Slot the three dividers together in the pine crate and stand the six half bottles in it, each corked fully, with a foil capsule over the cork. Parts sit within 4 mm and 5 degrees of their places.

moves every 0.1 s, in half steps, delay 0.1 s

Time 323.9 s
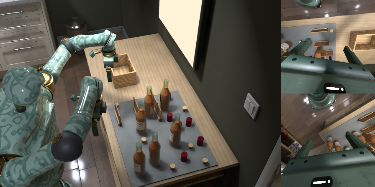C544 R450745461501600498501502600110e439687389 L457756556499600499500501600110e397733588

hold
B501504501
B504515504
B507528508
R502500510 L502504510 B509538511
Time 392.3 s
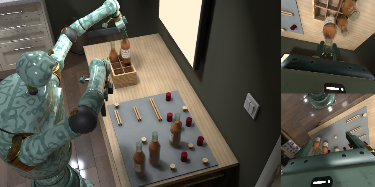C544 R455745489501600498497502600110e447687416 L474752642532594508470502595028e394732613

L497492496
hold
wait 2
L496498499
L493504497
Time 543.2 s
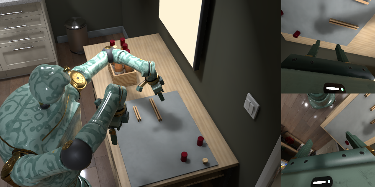C544 R473745449500600498522502597110e447687381 L524780535532594508469502595052e455744581

L544530405
L544530403
L542532405
L541534408
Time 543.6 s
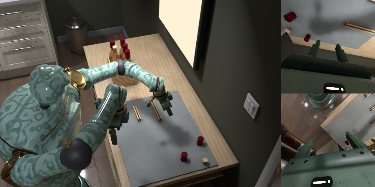C544 R473745449500600498522502597110e447687381 L534787514532594509469502595052e471753565

L537536408
L535538411
L537538410
L537538408
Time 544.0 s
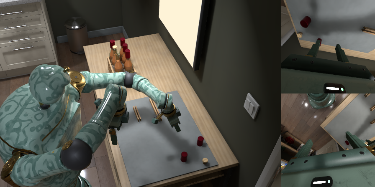C544 R473745449500600498522502597110e447687381 L542795494532594509469502595052e481759547

L533540413498502498500
L529544422
L520546442
L513544461
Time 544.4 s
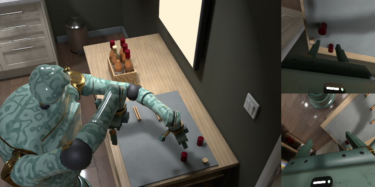C544 R473745449500600498522502597110e447687381 L550804476532594508470502595052e486763528

L507536483
L501526496
L500514502
hold
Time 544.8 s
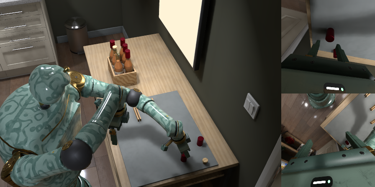C544 R473745449500600498522502597110e447687381 L552811470533594508470502595052e486766522

hold
L498500502
L498502502
L499514504
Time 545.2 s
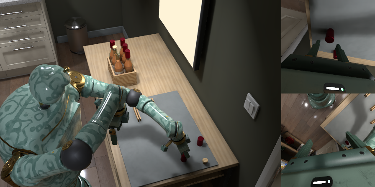C544 R473745449500600498522502597110e447687381 L552812470533594508470503595052e486767522

L497526505
L497536505
L498538502
L500530500500498500500
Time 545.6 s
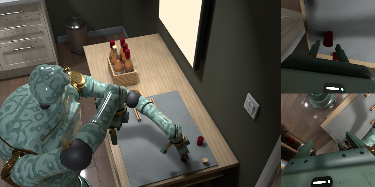C544 R473745449500600498522502597110e447687381 L551818471533594508470503595052e485769522

L500520500
hold
hold
hold
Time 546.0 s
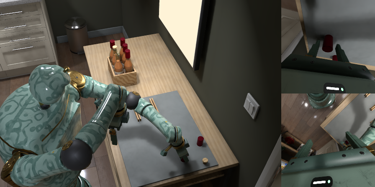C544 R473745449500600498522502597110e447687381 L551822471533594508469502595052e484771521

L500500500500500500460
L500500500500500500460
L498498500500500500460
L498498500500500500490
L498492500500500500490
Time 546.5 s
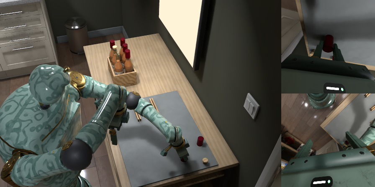C544 R473745449500600498522502597110e447687381 L551822471533594508469502595032e484770521

L498478502500500500490
L492460514
L482446534
L469438556
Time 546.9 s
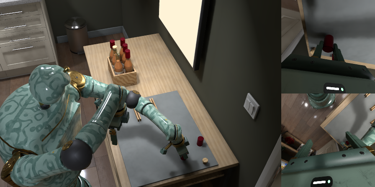C544 R473745449500600498522502597110e447687381 L551818472533594508469502595032e484769523

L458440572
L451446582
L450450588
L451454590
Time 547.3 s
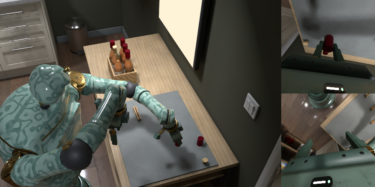C544 R473745449500600498522502597110e447687381 L543805486534594508470503595032e481766541

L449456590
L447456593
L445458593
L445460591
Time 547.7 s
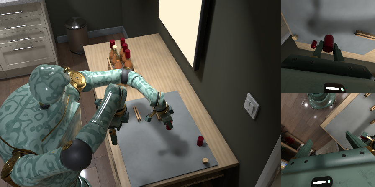C544 R473745449500600498522502597110e447687381 L532795505534594508469503595033e473759561

L447458593
L448456594
L446460595
L446462595
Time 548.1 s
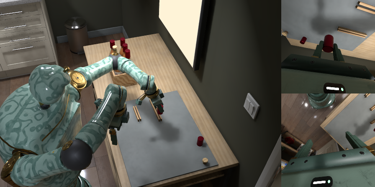C544 R473745449500600498522502597110e447687381 L521787525533594508469503595032e458748578

L448462596
L450460596
L448458594
L447460593
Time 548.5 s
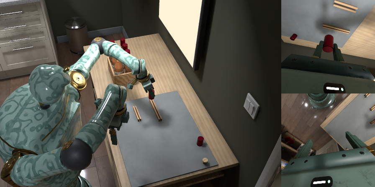C544 R473745449500600498522502597110e447687381 L510779545533594508469502595032e436730589

L447464591e396438500
L447464591e398460496
L447464593
L445466593
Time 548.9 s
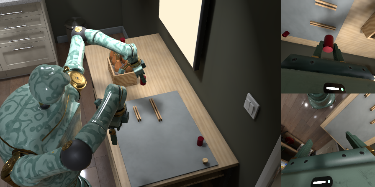C544 R473745449500600498522502597110e447687381 L499770565533594508469503595032e413716590

L445466593
L445468593e432498483
L445468593e441506486
L444466595e451506486
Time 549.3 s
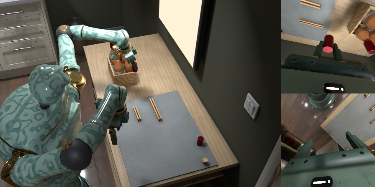C544 R473745449500600498522502597110e447687381 L487763585533594508469503595032e395713586

L444468597e461506488
L444470597e470508491
L444472595e476508492
L442476596e485508495
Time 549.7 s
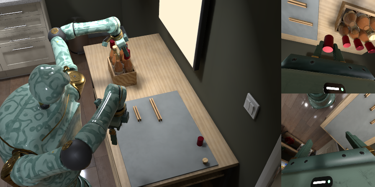C544 R473745449500600498522502597110e447687381 L475757606533594508469503595032e386714584

L443478593e494510499
L447484589
L451494582
L459506566502500502500
